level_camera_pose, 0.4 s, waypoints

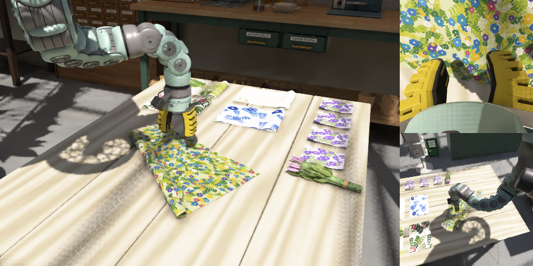R -51 450 943, -1 100 1, -93 -1 36, 46. Camera 513, 1 44 90, 100 -2 0
R487613486499600501407499536046

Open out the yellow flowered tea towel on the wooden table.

R488614498500600501400500501045
